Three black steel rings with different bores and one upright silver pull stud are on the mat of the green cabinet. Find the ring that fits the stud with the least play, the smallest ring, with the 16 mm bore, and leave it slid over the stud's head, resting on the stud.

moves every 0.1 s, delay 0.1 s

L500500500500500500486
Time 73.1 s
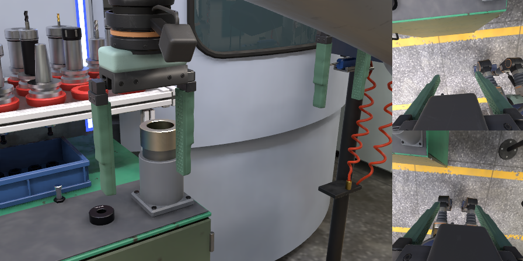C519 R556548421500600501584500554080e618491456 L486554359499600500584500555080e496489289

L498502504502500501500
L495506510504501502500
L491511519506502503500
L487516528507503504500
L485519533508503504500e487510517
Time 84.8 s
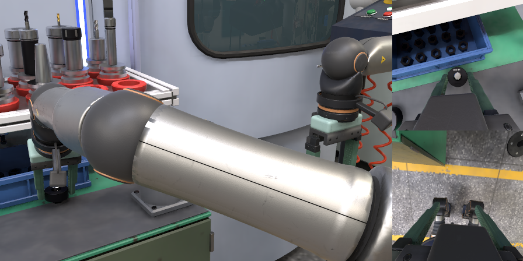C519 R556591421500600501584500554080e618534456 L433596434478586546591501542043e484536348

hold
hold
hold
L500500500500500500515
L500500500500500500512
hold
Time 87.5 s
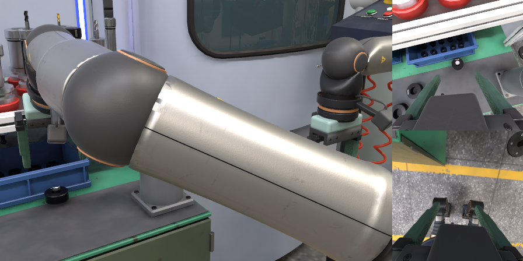C519 R556591421500600501584500554080e618534456 L439574422478586547591500542079e486525332

done
